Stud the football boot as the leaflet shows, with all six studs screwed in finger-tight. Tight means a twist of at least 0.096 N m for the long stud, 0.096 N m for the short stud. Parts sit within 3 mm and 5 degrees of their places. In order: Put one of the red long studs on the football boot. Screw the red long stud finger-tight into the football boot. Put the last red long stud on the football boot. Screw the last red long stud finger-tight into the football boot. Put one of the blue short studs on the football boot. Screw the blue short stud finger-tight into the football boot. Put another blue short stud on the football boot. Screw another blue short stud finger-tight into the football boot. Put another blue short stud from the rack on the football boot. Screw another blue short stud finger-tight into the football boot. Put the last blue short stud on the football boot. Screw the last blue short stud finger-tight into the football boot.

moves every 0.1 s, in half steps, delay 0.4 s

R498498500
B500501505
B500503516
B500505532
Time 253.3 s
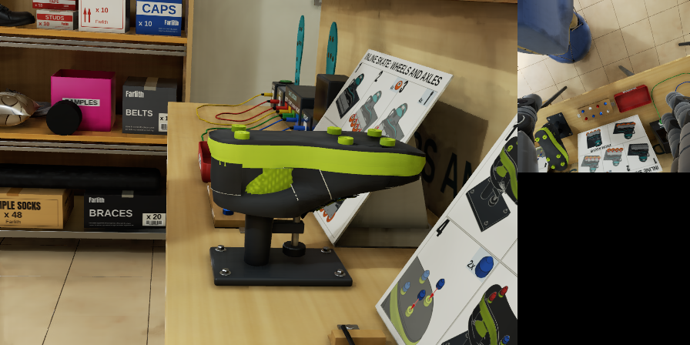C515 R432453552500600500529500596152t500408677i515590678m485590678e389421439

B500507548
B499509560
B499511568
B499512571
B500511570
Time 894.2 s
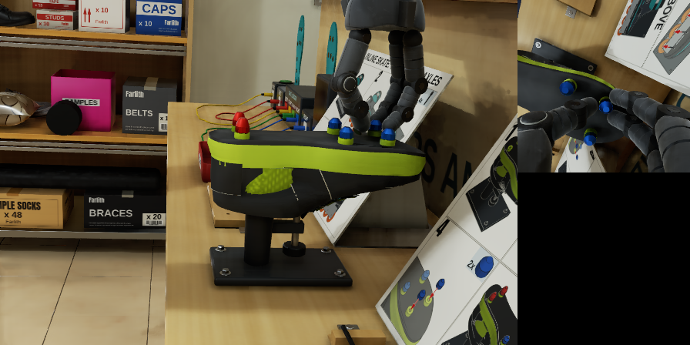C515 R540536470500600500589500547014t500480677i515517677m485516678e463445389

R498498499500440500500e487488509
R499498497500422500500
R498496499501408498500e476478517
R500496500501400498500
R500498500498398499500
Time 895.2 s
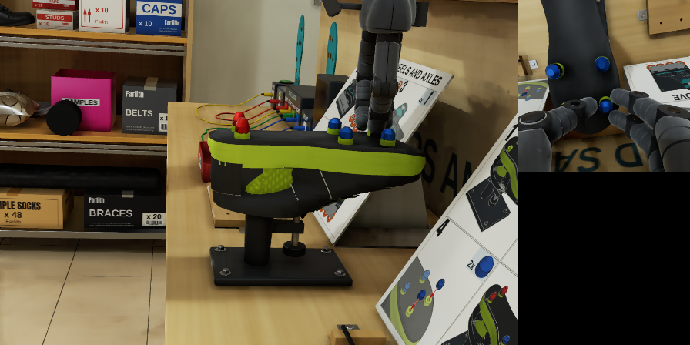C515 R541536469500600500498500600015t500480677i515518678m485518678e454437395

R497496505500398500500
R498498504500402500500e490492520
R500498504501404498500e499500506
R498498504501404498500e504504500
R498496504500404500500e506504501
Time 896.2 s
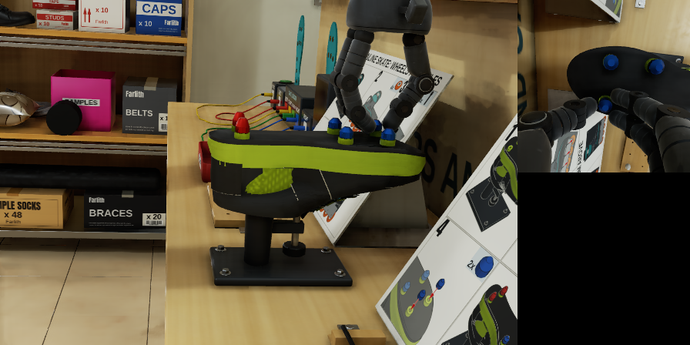C515 R542536470500600500404500473015t500480677i515518678m485518678e444429405

R496498503500404500500e503502499
R496496503500404500500e503502499
R495496502500404500500e503502499
R495498502500408500500e507506495
R495498502500420500500e519512485
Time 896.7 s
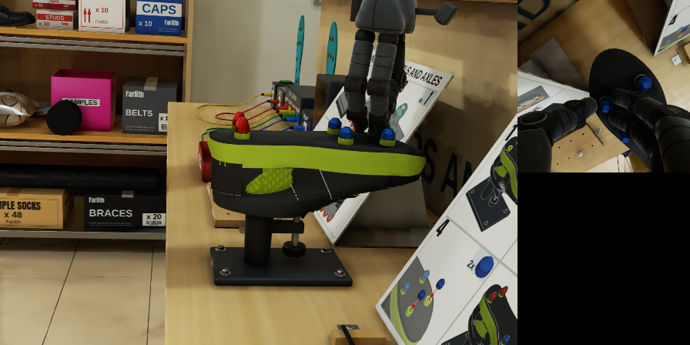C515 R542536471500600500460500408015t500480677i515518678m485518678e444428406

R497496501500434500500e526518479
R499496502500452500500e525518481
R497496501500470500500e521514486
R496496503500486500500e518512491
Re517510493
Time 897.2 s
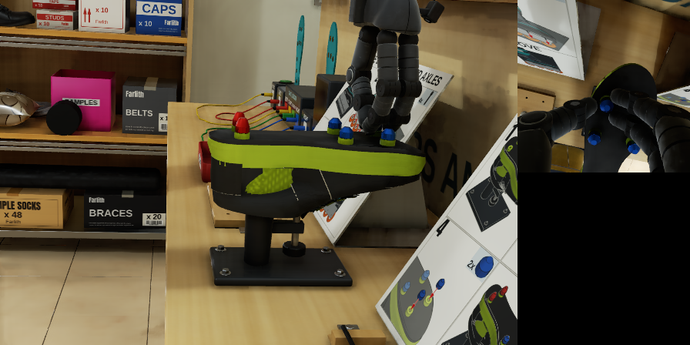C515 R541536471500600500538500408015t500480677i515518678m485518678e445429404

hold
hold
hold
Rt500505500i500495500m500495500
Re513510496
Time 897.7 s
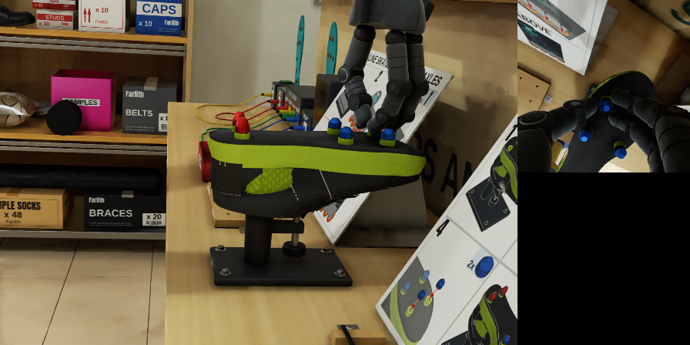C515 R541536471500600500556500417015t500480677i515518678m485518678e449432400

Rt500505500i500495500
Rt500505500i500494500m500499500
Rt500501500i500494500m500501500
Rt500502499i500499499m500498499
Rt500505498i500497498m500495499
Rt500506497m500495498
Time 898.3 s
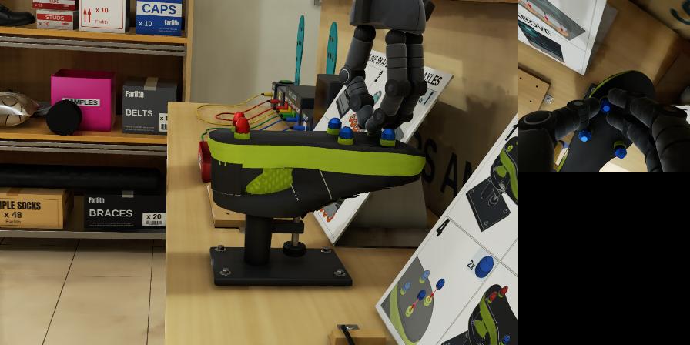C515 R541536471500600500555500417008t500484677i515514678m485514678e450433399

R497498501498504499500
R497498501498516499500i500496499
R497498501500532500500t500506498i500496498m500497499
R499498502500548500500
R499498502500566500500
R499498502500584500500m500497499
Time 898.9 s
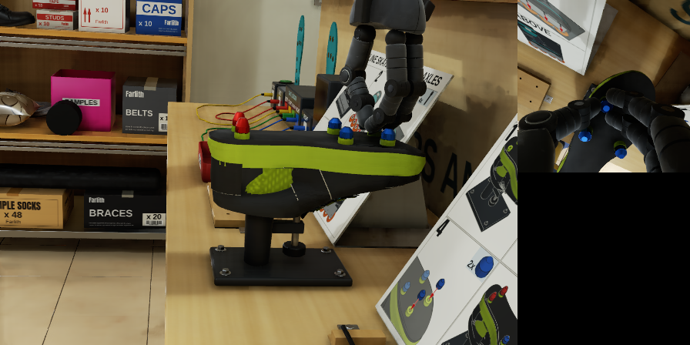C515 R541536471500600500554500416005t500485677i515512678m485513678e450433399

R500498500500596500500t500506498i500495499m500496499
R498498499500600500500t500507497i500495498m500495498
R498498499500602500500
R498498499500602500500m500496499
R498498499499602502500
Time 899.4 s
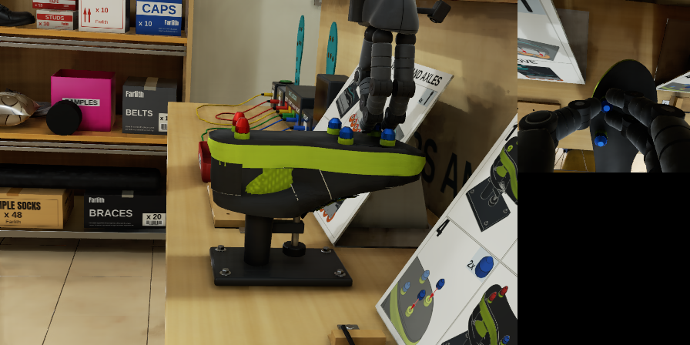C515 R541536471500600500507500400004t500485677i515512678m485513678e455437396

R498498499499602502500e528524494
R498498499497602501500
R497498501498600499500
R496498500500600500500e523524489
R496498500500600500500
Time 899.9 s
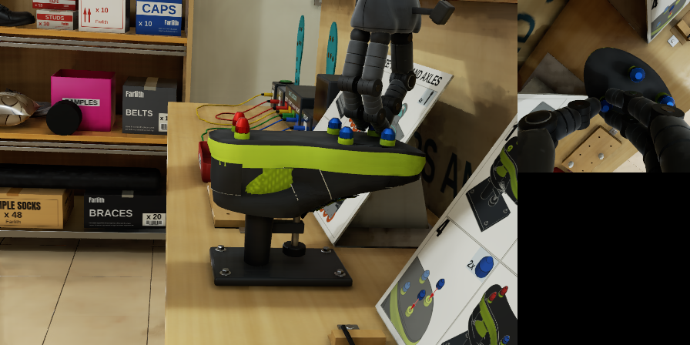C515 R542536470500600501424501434004t500485677i515511678m485511677e463444389

R496498500499600502500
R496498500500600500500e517516493
R496498500500598500500e508508497
R493498501500596500500e504504500
R493500501499596502500e504504500
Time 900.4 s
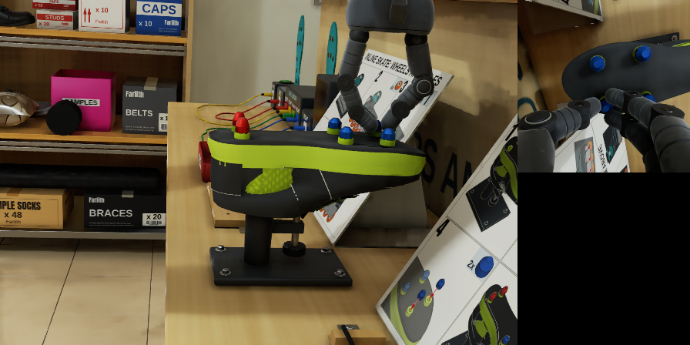C515 R542536470500600500402500521004t500485677i515511678m485511678e468450386

R493498501500596500500e504502500
R495498502500596500500t500508497i500497499e503504499
R494498504500598500500e503504499
R496498504500598500500i500499500m500494497e504504502
R496498504500596500500e504504500
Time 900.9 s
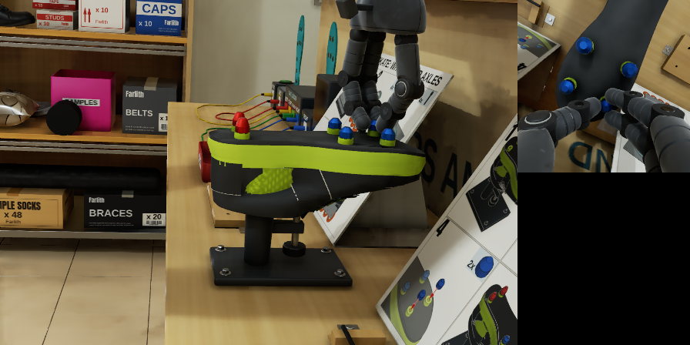C515 R541536469500600500456500590004t500485677i515511677m485512678e470451385

R496498504502596501500i500499500m500494498e502502501
R497498505502588501500e489488508
R497498505500574500500e474470516
R498498504500556500500i500503501m500492497e471468519
R500498504501540498500e478476513
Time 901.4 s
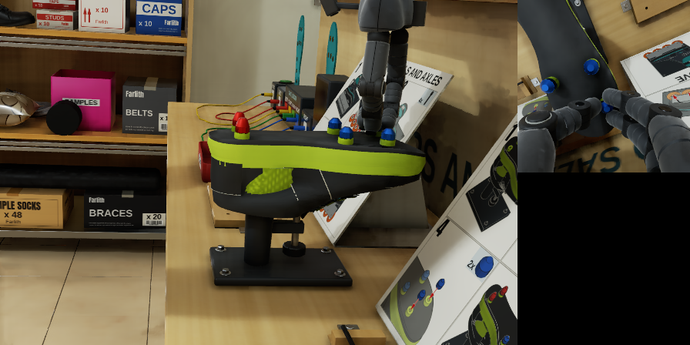C515 R540536469500600500541500591003t500486676i515507676m485515678e469451385

R499498502501522498500t500506498i500505502
hold
hold
R497498501500500500500
hold
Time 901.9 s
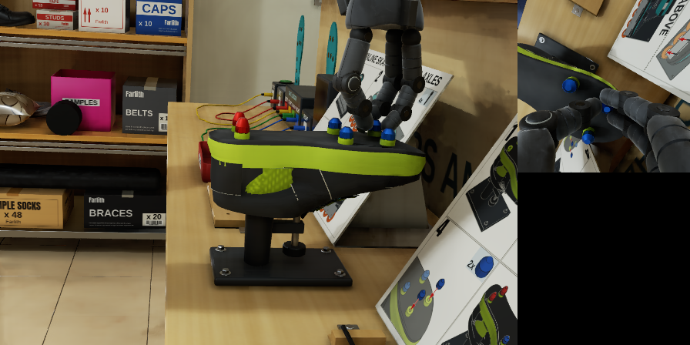C515 R540536470500600500586500551001t500486676i515504675m485515679e463445389

hold
R499498502
R497498501
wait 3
Rm500490496
Rt500503499i500502501m500494498
Rt500501500i500501500m500499500
Rt500499500m500501500
Rt500497500i500503500m500503500
Rt500496500i500505501m500504500
Rt500496500i500505501
Ri500506501m500503500
Ri500506501m500500499
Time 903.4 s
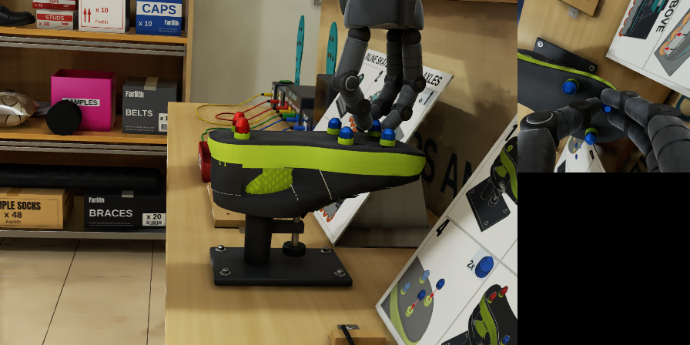C515 R540536470500600500588500548002t500486677i515506676m485517679e463445388

Ri500506501
Ri500505501m500499500
R499498502500494500500i500504501e497496505
R499498502500484500500e489488513
R499498502498468499500
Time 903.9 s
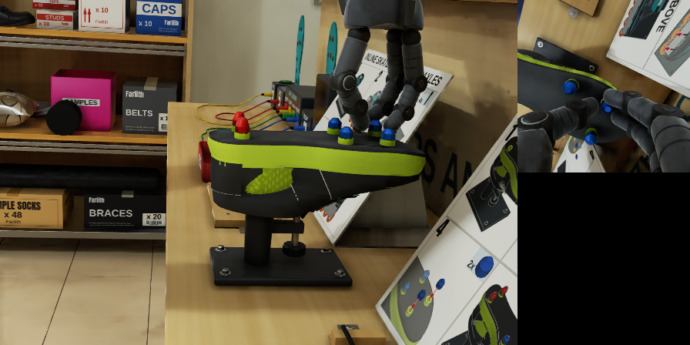C515 R540536470500600500588500548011t500482676i515509675m485521679e463445388

R499498502499450497500i500500501
R500498500500432500500i500501501e487488509
R498498499500414500500t500499500i500502501m500499500
R497498501500404500500m500498499e478478518
R497498501500400500500i500502500
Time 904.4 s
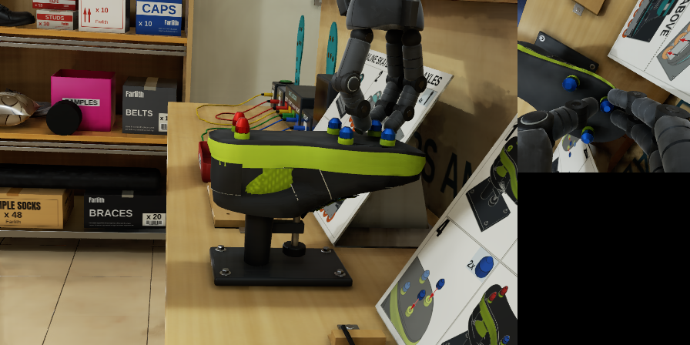C515 R540536470500600500581500558013t500482676i515514676m485520679e461442390

R500496500500398500500i500502500e475478523
R502496501501398498500i500502501
R501496503501400498500e473478527
R501496503500400500500
R498496504500398500500
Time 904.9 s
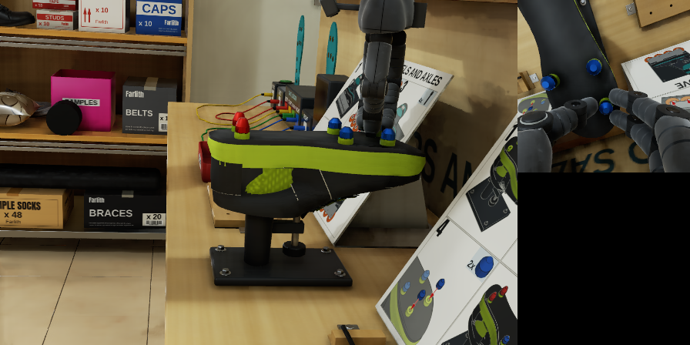C515 R540537469500600500517500599014t500481676i515516677m485519678e455437394

R499496502501398498500e474480530
R499498502501400498500e479484525
R498498504501402498500e493494514
R500498504500404500500e505502503
R498498504500404500500e506504501
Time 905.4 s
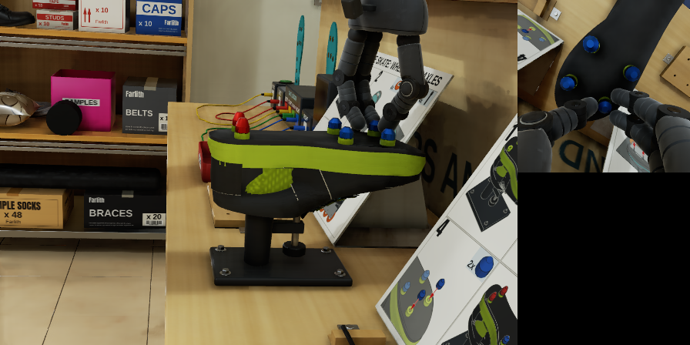C515 R541536469499600500431500572015t500481676i515518678m485518678e447431401

R497498505500404500500e504502500
R496496504501404498500e504502500
R496496504501404498500e504502500
R496498504498404499500e505504503
R498498504498404499500e507504504
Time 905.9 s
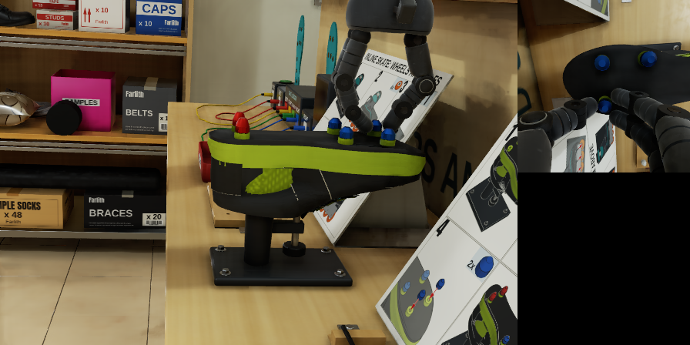C515 R542536470500600500400500491015t500481677i515518678m485518678e444428405

R498498504500404500500e505502503
R496498503500404500500e504502500
R494498504500404500500e504502500
R495498502500404500500e505504498
R496496503500414500500e512508490
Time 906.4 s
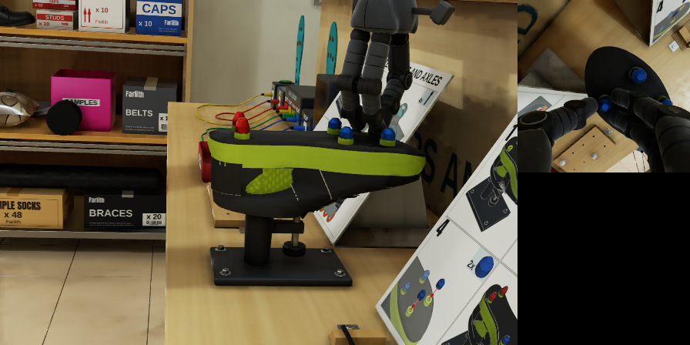C515 R541536471500600500444500417015t500481677i515518678m485518678e444428406

R496496503500426500500e523516480
R497498501500444500500e526518479
R498498499500460500500e522516482
R497496501500478500500e520512487
Re518512491
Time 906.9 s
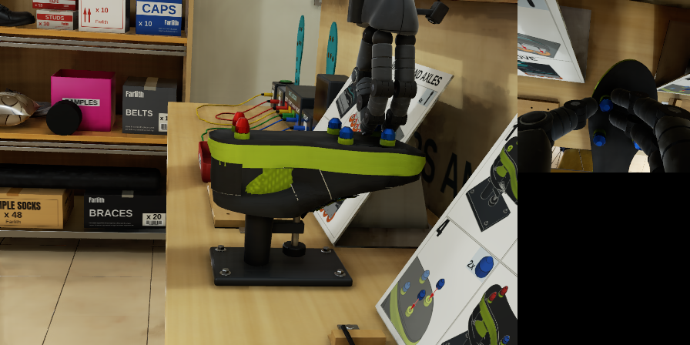C515 R541536471500600500526500403015t500481677i515518678m485518678e444429405

hold
hold
hold
Rt500498500i500502500m500502500
hold
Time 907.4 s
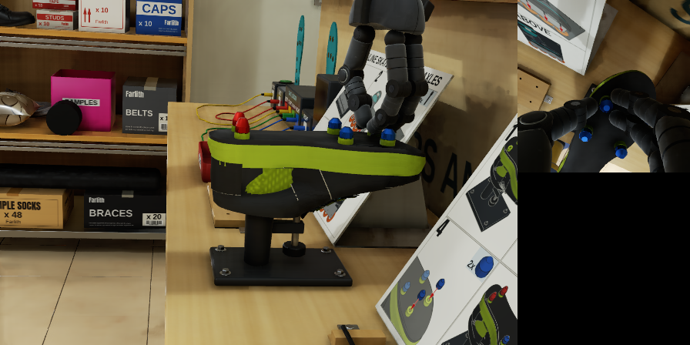C515 R541536471500600500555500416015t500481676i515518678m485518678e448432400

hold
R497498501498504499500e513508493
R496498500498512499500
R496498498500520500500e527520478
R494496499500528500500e536530469
R495498497500532500500e538534468
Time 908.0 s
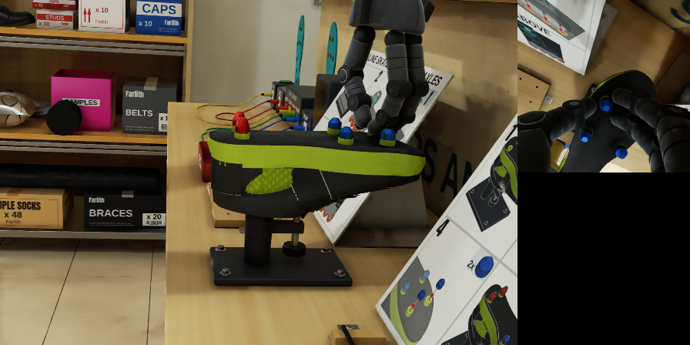C515 R541536471500600500554500416019t500479677i515520678m485520678e449432400

R493498496500532500500
R494498499500526500500
R493496501500520500500
hold
R497498501499504502500
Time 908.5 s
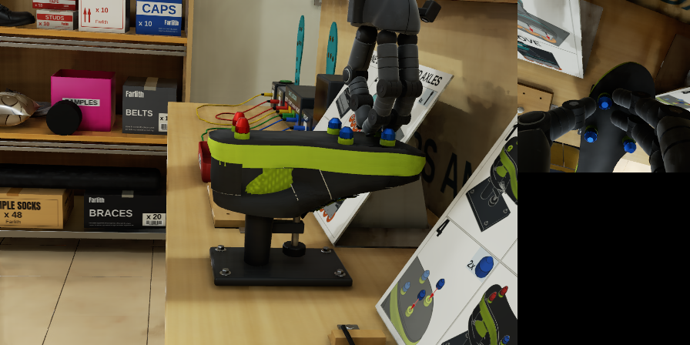C515 R540536470500600500535500406019t500479677i515520678m485520678e455437393

hold
hold
Rt500502500i500497500m500498500
Rt500505500i500494500m500495500
R499496502
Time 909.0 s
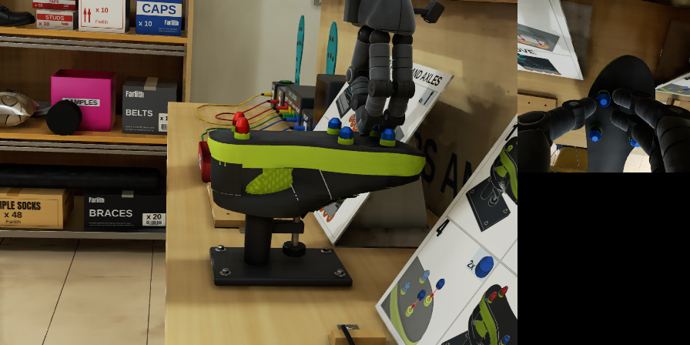C515 R539536469500600500522500403019t500479677i515520678m485520678e456439391

R501498503t500505500i500494500m500495500
Rt500499500i500499500m500495500
R499498502m500495500
Rm500495500
Ri500499499m500495500
Rt500504499i500496499m500499500
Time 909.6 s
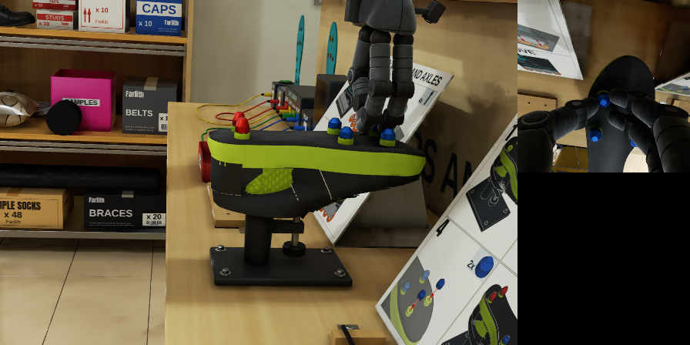C515 R540536469500600500523500403012t500482677i515516679m485516678e456439392

Rt500511496i500491497m500494497
Rt500518492i500485494m500490494
Rt500521491i500483493m500487494
Rm500491496
Ri500482492
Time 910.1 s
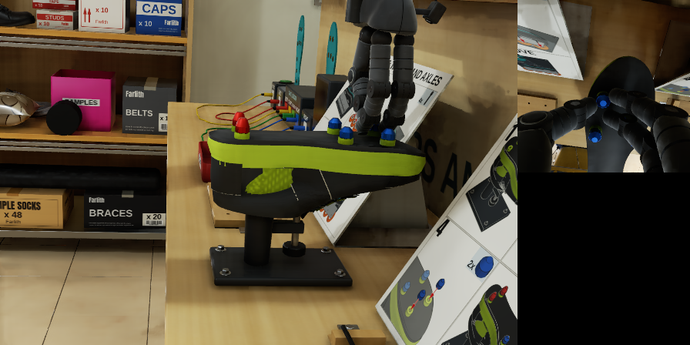C515 R540536469500600500523500403010t500480677i515516679m485509678e456439392

R497496501500504500500t500518492
R497496501500506500500
R498496499498508499500
R498498499499510497500
R497496501501510498500
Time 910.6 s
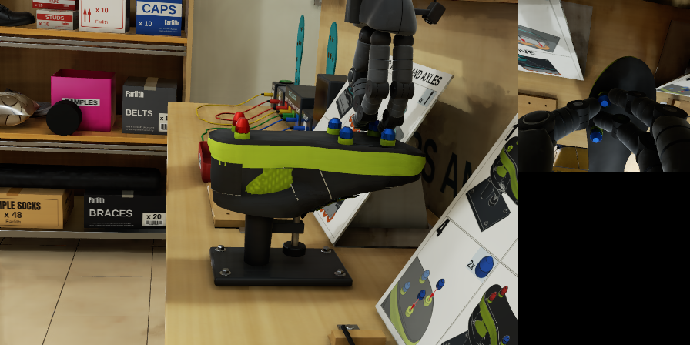C515 R540537470500600500523500403000t500484676i515515678m485498673e457439392

R498496499500510500500
R498496499499510502500
R498496499500510500500
R498496499500510500500
R498496499500510500500
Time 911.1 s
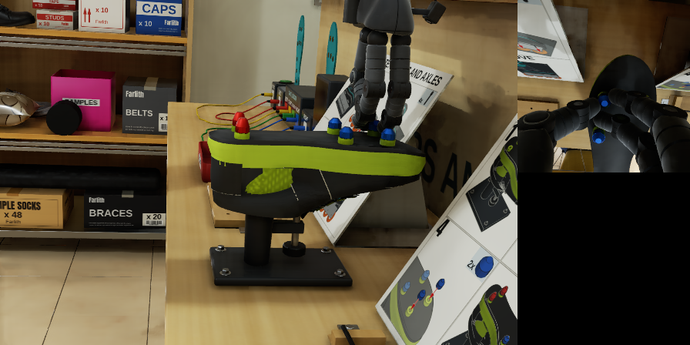C515 R540537470501600500516500401000t500484676i515515678m485498673e457439391

R498496499500512500500
R498496499500512500500
R498496499500510500500
R498496499500510500500
R498496499500508500500
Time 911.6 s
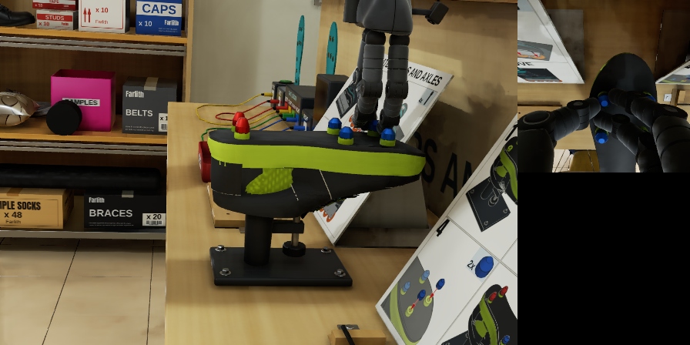C515 R540537470500600500507500400000t500484676i515515678m485498673e458440391

R498496499500506500500
R498496499498506499500
hold
R498496499500504500500
R498496499500506500500
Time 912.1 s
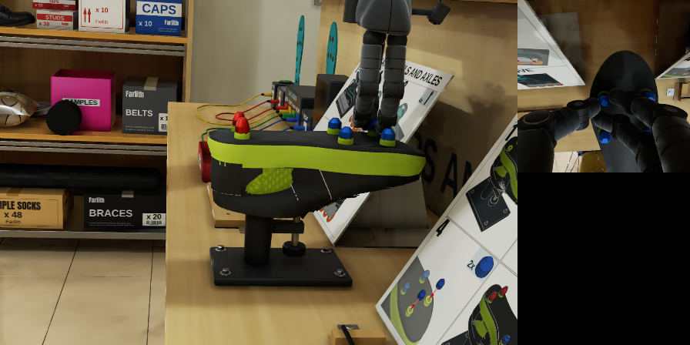C515 R540537470500600500499500400000t500485676i515515678m485498673e459441391

hold
R498496499500504500500
R498496499500504500500
R498496499500506500500
hold
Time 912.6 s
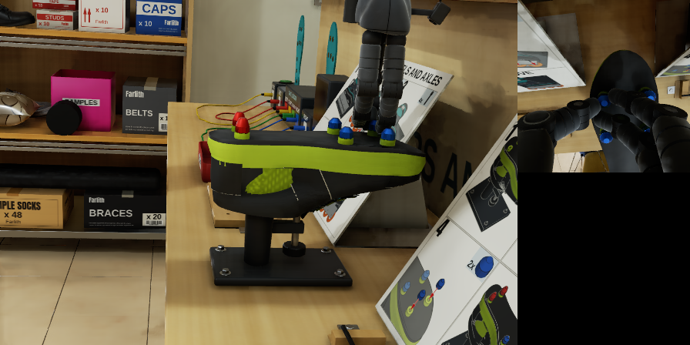C515 R540537470500600500496500400000t500485676i515515678m485498673e459441391

R498496499500504500500
R498496499500506500500
R498496499500510500500
R498498499498512499500
R498498499498510499500
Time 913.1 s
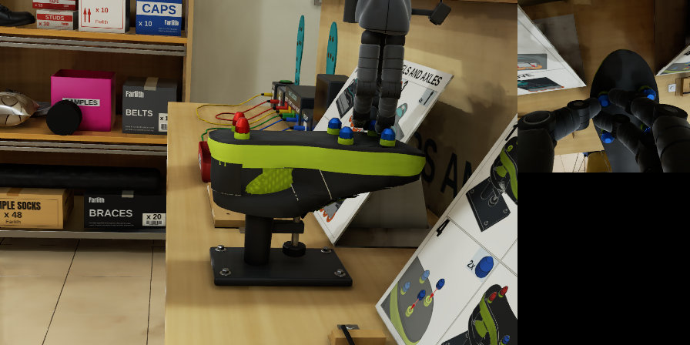C515 R540537470500600500493500400000t500485676i515515678m485498673e459441391

R498496499500508500500
hold
R496498498
hold
R497498501500500500500
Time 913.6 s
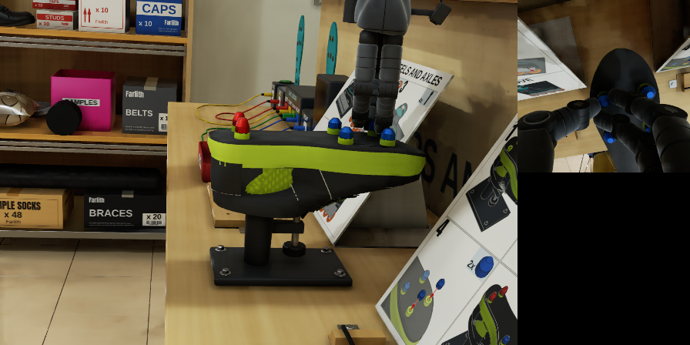C515 R540537470500600499486499401000t500485676i515515678m485498673e460441391

hold
hold
hold
R497498501500500500500
hold
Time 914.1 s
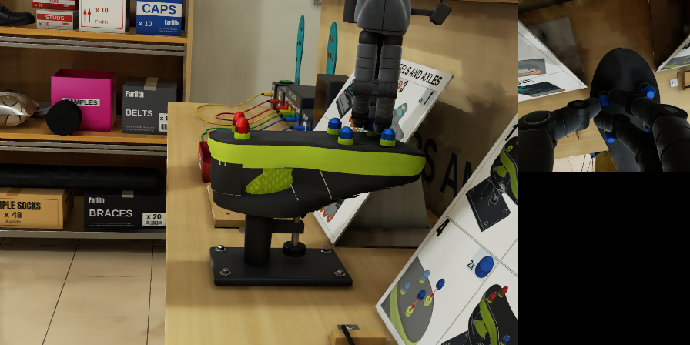C515 R540537470500600500486500401000t500485676i515515678m485498673e460442390

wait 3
Rt500509496i500489496m500499499
Rt500501500i500499500m500499500
Rt500499500i500501500m500501500
Rt500498500i500503500m500503500
R499498502t500497499i500503499m500505500
Rt500494500i500506500m500512502
Rt500493500i500504500m500516504
Rt500496500i500502500m500516504
Rt500500501m500511503
Rm500507502
hold
